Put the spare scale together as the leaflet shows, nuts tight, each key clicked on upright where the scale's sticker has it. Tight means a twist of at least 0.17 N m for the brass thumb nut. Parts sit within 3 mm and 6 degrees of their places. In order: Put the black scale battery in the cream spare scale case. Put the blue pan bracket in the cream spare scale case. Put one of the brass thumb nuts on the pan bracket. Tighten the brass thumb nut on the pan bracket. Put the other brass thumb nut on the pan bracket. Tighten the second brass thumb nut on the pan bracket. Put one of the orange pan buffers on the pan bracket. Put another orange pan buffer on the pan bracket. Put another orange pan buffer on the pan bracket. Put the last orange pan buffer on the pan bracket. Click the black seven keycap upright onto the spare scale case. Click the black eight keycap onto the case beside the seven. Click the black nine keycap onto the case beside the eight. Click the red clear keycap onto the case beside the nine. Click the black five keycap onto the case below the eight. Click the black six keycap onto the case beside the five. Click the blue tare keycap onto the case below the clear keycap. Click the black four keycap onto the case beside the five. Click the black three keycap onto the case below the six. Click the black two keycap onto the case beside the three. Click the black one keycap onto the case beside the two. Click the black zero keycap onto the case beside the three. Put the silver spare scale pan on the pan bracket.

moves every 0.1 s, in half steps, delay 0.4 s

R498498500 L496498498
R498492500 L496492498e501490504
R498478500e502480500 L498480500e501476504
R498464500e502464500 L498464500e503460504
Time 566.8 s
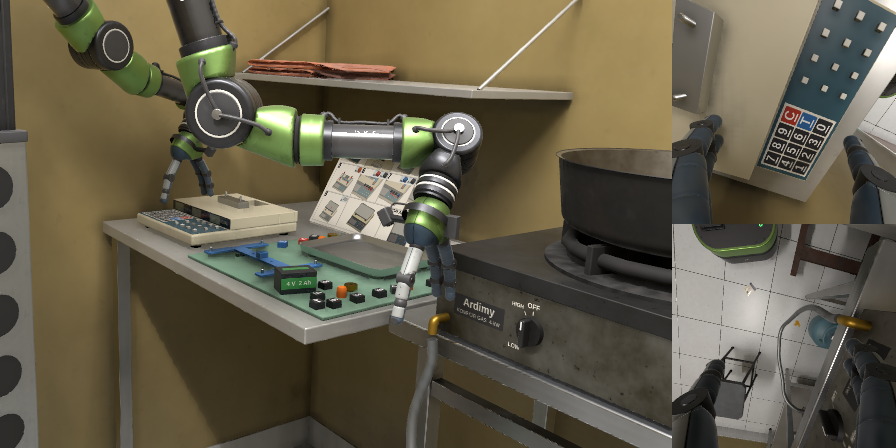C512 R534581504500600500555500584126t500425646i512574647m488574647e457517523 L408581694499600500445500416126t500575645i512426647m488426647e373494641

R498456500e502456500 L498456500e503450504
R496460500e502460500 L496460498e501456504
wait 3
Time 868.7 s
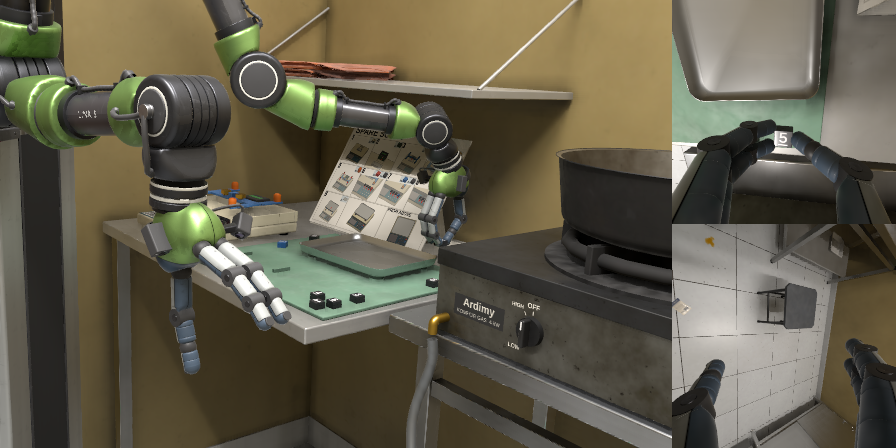C512 R476567426545581463563441449126t500425646i512574647m488574647e396511489 L555582613494600494581509558016t500516645i512483646m488483646e461507589

B519447551
B516455544
B511468531
B505484515
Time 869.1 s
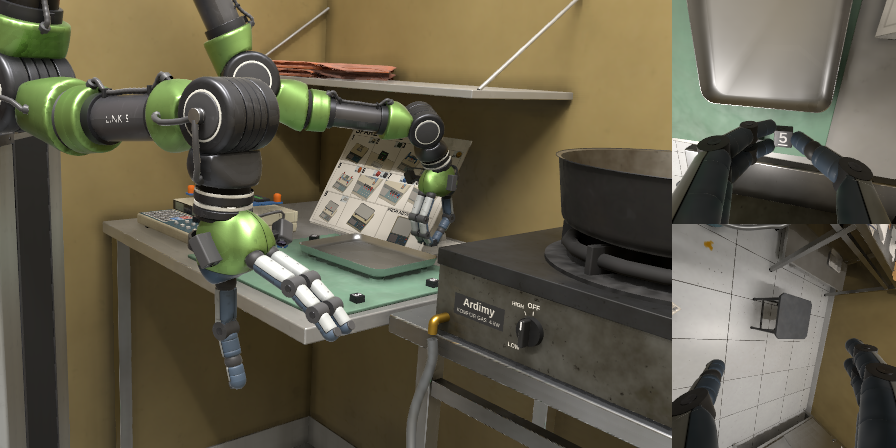C512 R492567417549581468568441456126t500425646i512574647m488574647e404511473 L549582611494600494574509566016t500516645i512483646m488483646e459507579

hold
hold
hold
hold
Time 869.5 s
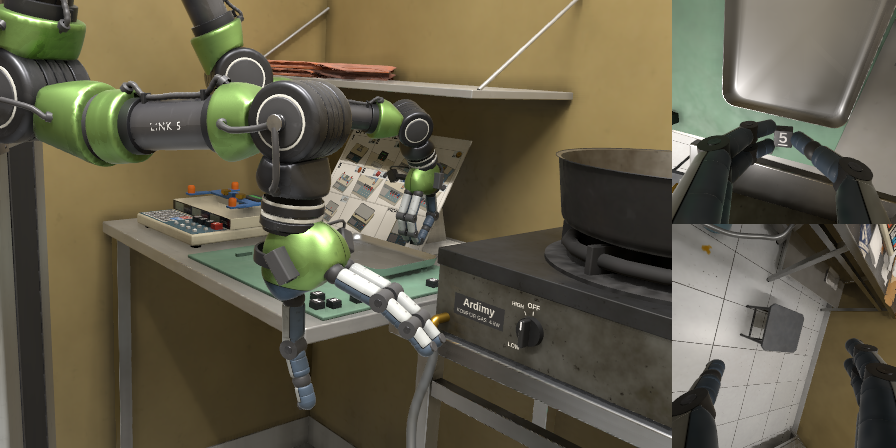C512 R510567409553581474573441464126t500425646i512574647m488574647e418511454 L543581610495600493565508575016t500516645i512483646m488483646e459506567

hold
hold
hold
hold
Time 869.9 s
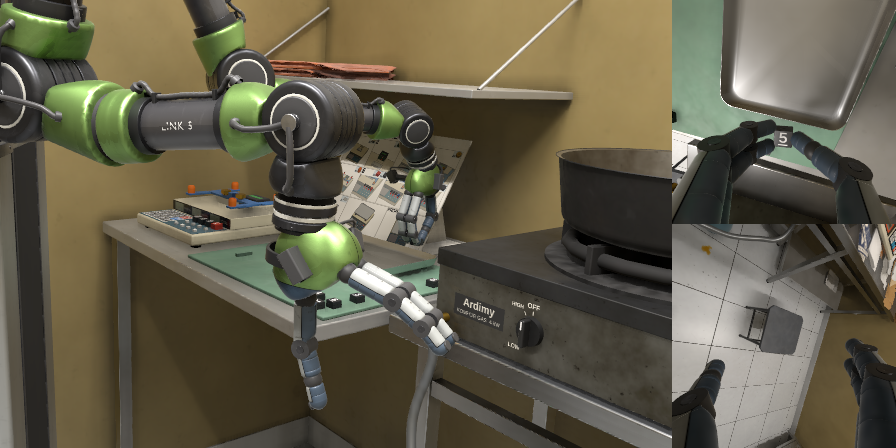C512 R511567411553581474573441465126t500425646i512574647m488574647e418511454 L542582611495600493565509576016t500516645i512483646m488483646e458506566

hold
hold
hold
hold
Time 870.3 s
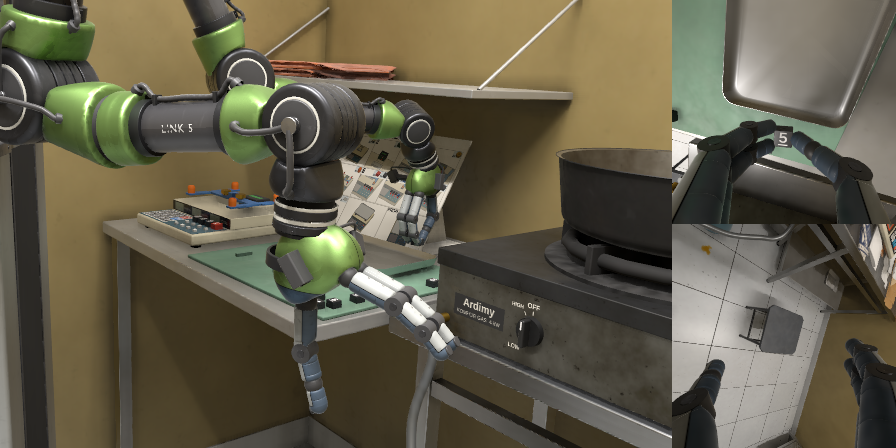C512 R512567409553581475573441465126t500425646i512574647m488574647e419511453 L543581609495600493565508575016t500516645i512483646m488483646e459506566

hold
L485504504500482500500
L462504515500460500500
L434506530498432502500
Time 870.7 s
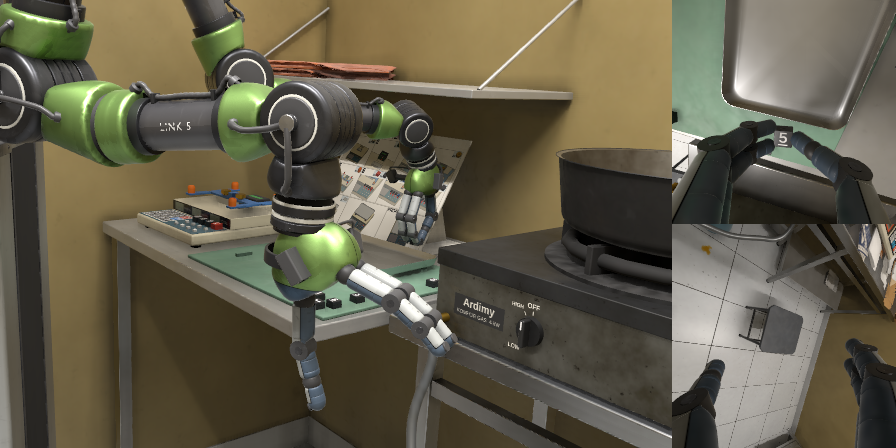C512 R511567410553581475573441465126t500425646i512574647m488574647e418511453 L543581610495600493565508576016t500516645i512483646m488483646e458506566

L412508539498412502500
L402506546498396502500
L395506549498390502500
L395502551498386502500
